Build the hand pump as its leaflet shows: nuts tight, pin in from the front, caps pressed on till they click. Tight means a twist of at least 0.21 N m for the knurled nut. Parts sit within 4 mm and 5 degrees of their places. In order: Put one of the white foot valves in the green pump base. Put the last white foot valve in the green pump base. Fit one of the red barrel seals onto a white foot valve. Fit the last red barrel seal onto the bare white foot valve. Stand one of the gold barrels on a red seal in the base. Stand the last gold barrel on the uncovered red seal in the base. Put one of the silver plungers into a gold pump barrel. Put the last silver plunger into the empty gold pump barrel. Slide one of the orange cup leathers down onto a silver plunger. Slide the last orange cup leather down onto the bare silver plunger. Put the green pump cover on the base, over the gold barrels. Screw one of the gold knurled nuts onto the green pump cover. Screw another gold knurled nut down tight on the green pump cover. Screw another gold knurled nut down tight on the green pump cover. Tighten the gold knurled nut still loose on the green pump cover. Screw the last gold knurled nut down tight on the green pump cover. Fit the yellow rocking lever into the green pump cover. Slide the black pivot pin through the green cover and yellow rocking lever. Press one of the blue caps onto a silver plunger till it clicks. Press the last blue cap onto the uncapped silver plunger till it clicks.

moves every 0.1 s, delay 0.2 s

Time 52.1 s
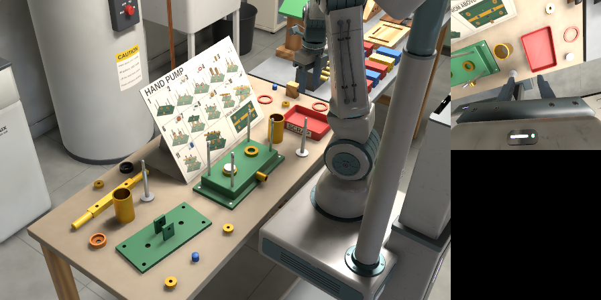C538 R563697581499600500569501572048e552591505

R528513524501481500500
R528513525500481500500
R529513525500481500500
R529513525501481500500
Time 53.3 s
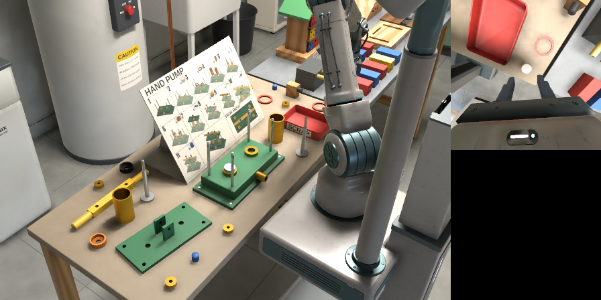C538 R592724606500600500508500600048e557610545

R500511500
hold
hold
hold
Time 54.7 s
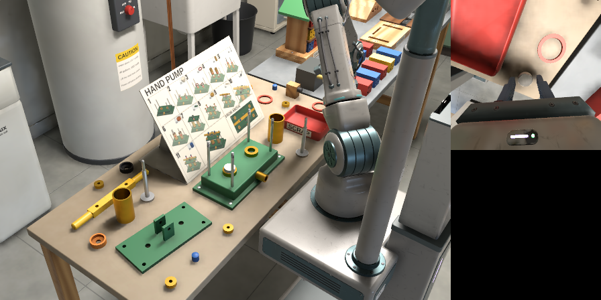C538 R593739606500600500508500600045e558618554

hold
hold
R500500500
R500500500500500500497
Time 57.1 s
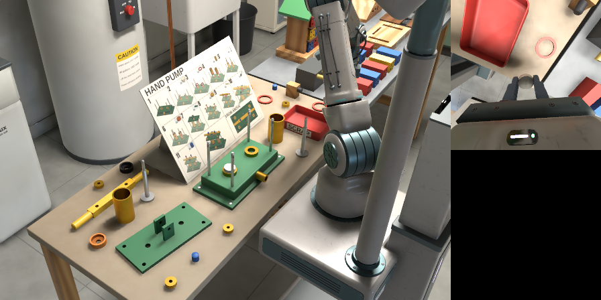C538 R590718604500600500505500600031e556606539

R463473471499485500500
R462475471499485500500
R463477469500485500500
R462479468500485500500
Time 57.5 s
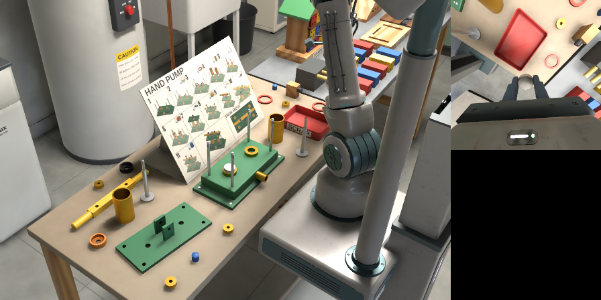C538 R577704594500600500486500599031e556596521

R461482468500485500500
R460485468499485500500
R460489466499485500500
R460491465499485500500
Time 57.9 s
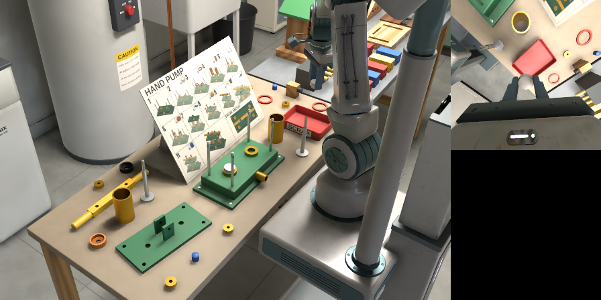C538 R561696581500600501465499594031e561590504

R458495464499485500500
R456499465499485501500
R456501466500485501500
R458501466500485500500
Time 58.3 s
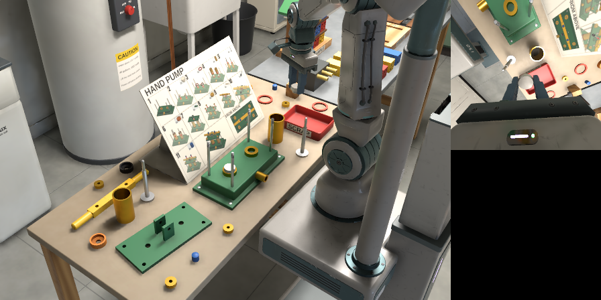C538 R541693564500600500444500583031e567588494

R458500465500485500500
R459501466499485500500
R463509468499486501500
R469521472499488501500
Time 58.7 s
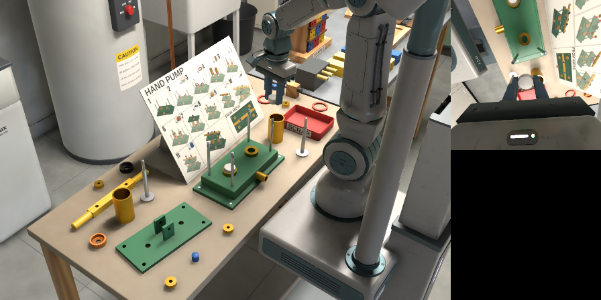C538 R524693550500600500427500568031e568587490

R480536482500493501500
R492547493
R498548500500500500500
R499542502e463508517
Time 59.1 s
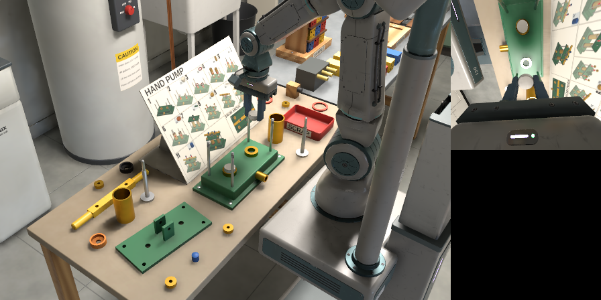C538 R515706542500600500420500560031e559588494

R499532501
R501522500
R501511500
hold
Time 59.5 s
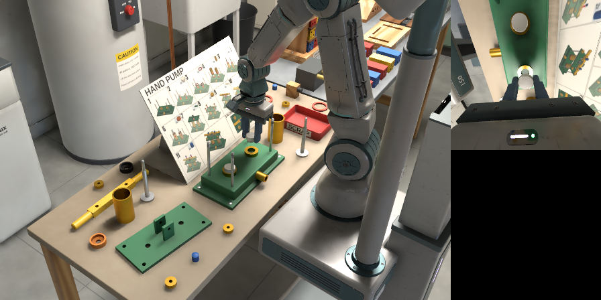C538 R514720542500600500420500560031e547592500

hold
hold
hold
R501502500
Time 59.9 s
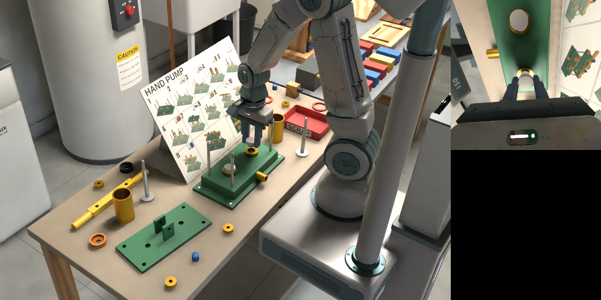C538 R514721542500600500420500560031e546592501

R501504500
R501506500
R501507500
R501508500
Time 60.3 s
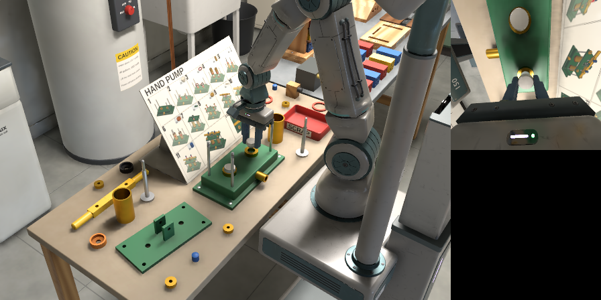C538 R515723542500600500420500560031e545592501

R501507500
R501506500
R501506500
R500505500
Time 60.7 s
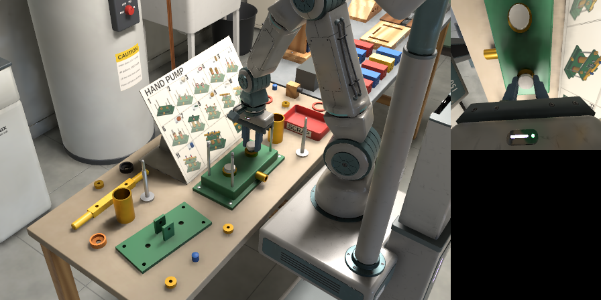C538 R515726542500600500420500560031e543593503

R500504500
hold
hold
hold
hold
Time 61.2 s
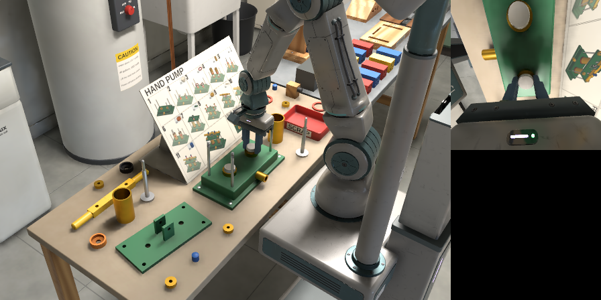C538 R515727542500600500420500560031e542594504

hold
R500501500500500500513
hold
hold
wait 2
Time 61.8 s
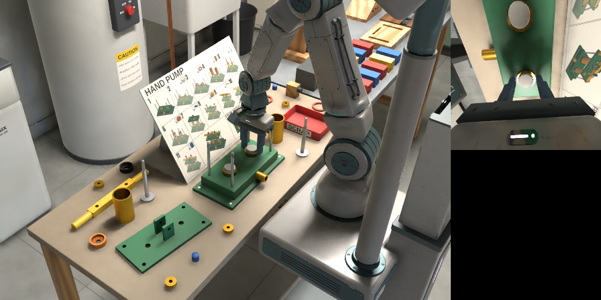C538 R515728542500600500420500560044e542594504

hold
R500488500
R500475501
R500460500
R500452500
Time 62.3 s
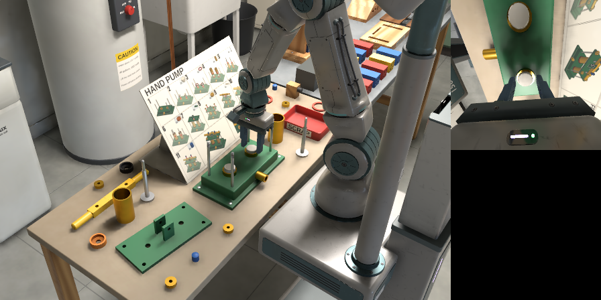C538 R515721542500600500420500560044e546592501

R500447500
R502448502
R510458512
R519471524
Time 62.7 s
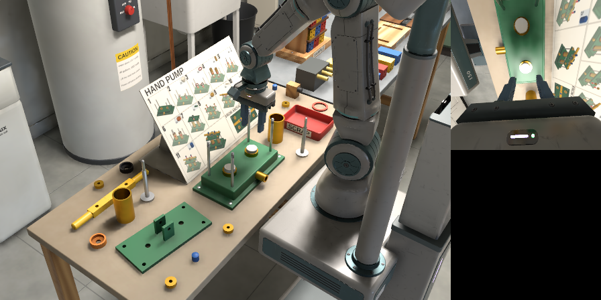C538 R515702542499600500420499560044e562588492

R526485534
R530495539499500500528
R533501541
R534501542
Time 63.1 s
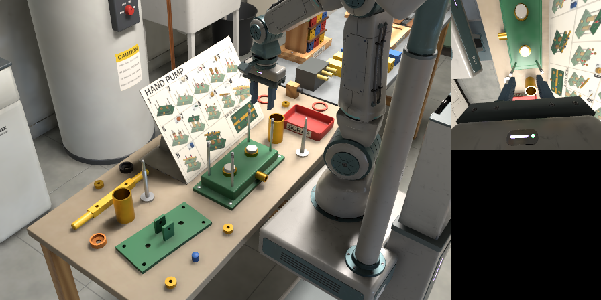C538 R525694555499600500420500560056e565588493

R534501542
R534502543
R534504543
R534506542
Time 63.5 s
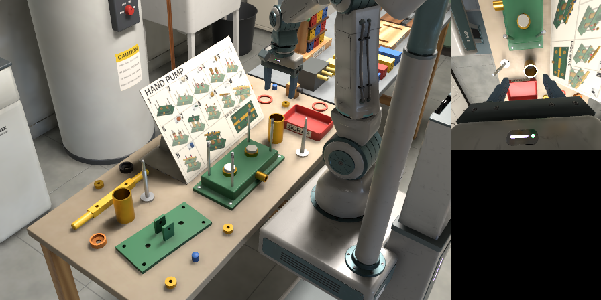C538 R539694572499600499420500560072e559589501

R534509540
R534513539e485513535
R534515539
R533516539
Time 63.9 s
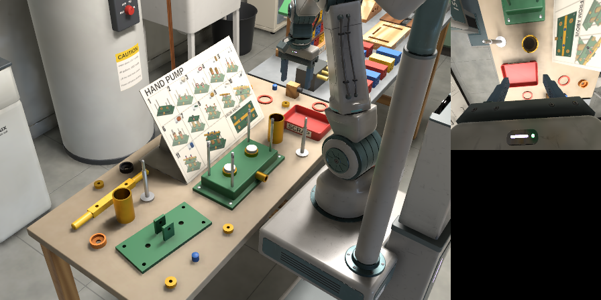C538 R555699591499600499420500560072e553594515

R533516539
R532517539
R530518539
R530521538
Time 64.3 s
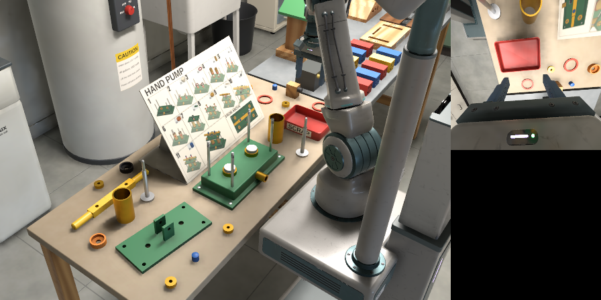C538 R567705606499600499420500560072e552602532

R526529534
R522536528e517525534
R513540518e521520526
R507538509e521514518
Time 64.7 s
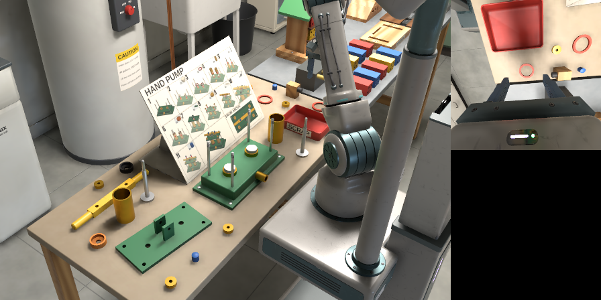C538 R579719621499600499420500560072e556613548

R500530503
R499520501
R499510500
hold
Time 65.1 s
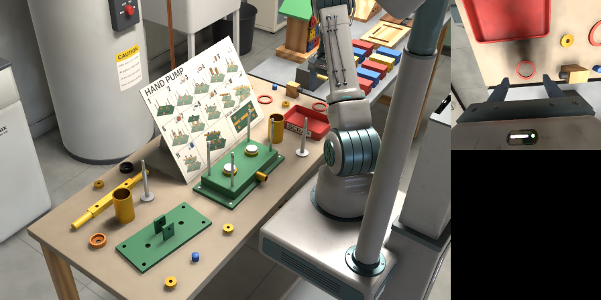C538 R579729622500600499420500560072e562618554

hold
hold
hold
R500505499500500500497
R501510499e506502503
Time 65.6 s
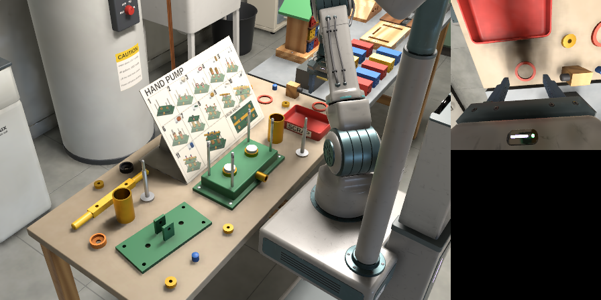C538 R579730622499600499420500560072e562618555

R501515499e510504505
R501517499
R500518498
R499516499
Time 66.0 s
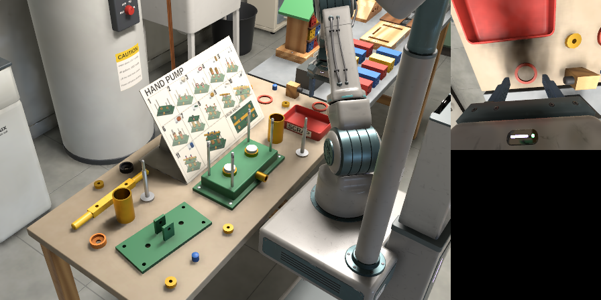C538 R580737622500600499420500560069e564620557

R500512500501500500503
R500508500e505503502
hold
R500501500500500500497
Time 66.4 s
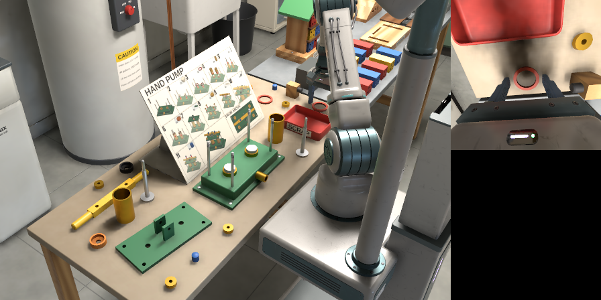C538 R580741621499600500420500560072e565623558

R500500500
hold
hold
hold
hold
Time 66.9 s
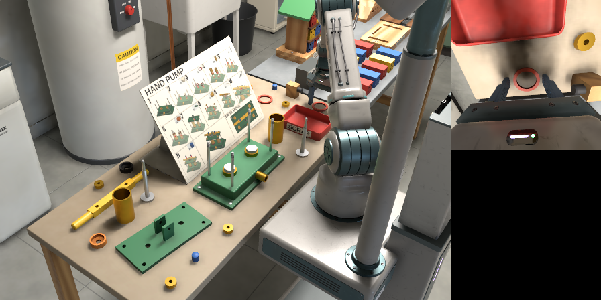C538 R580741621500600500420500560069e566623559

R500500500500500500503
hold
R499501500
R497502500
R497502500500500500503
R497502500500500500503
R499503500500500500497
hold
R500502500
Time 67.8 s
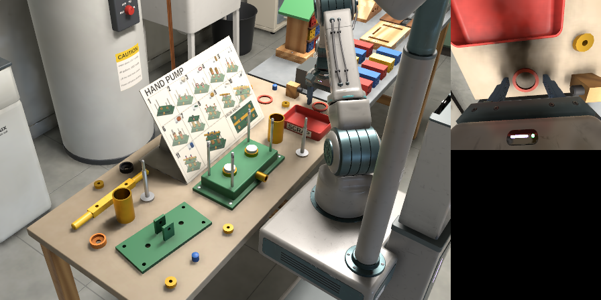C538 R579741621500600500420500560069e565623559

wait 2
R500501500499500500497
R501500500
R501500500500500500497
hold
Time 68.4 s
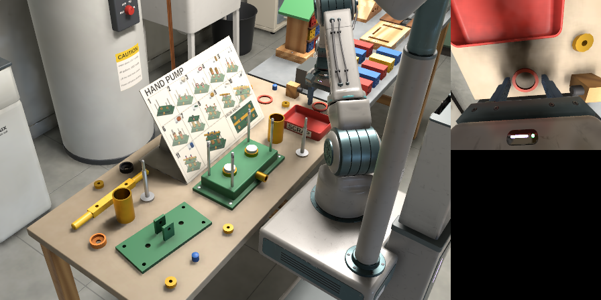C538 R579741622500600499420500560066e565623559

hold
hold
R500500500500500500497
hold
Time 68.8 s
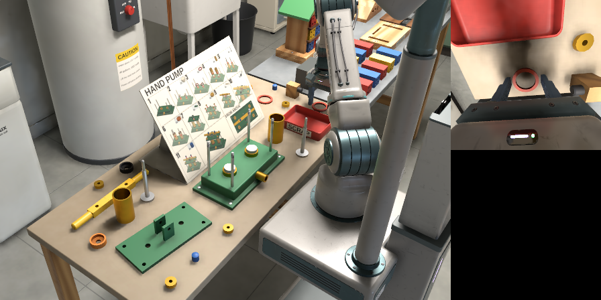C538 R579741621500600500420500560063e565623559

R500500500500500500497
hold
R500500500500500500497
hold
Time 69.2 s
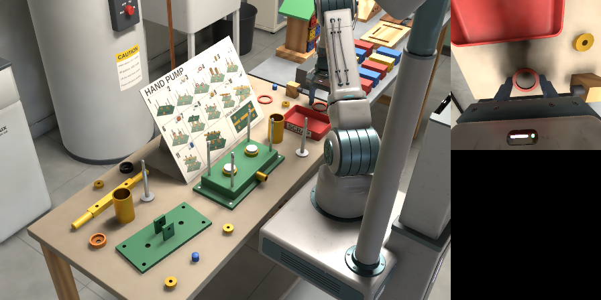C538 R579741622500600500420500560057e566623559

hold
hold
R500489500
R500476500
R499461500
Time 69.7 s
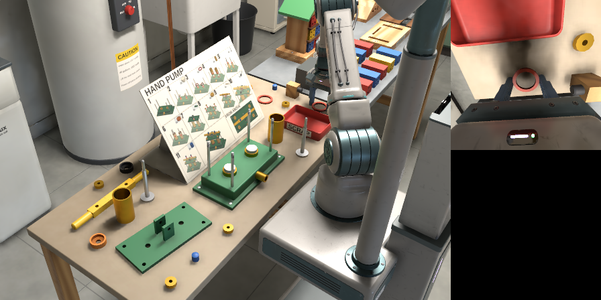C538 R579739622500600500420500560055e566622558

R499453499
R496449496
R492452490
R484460480
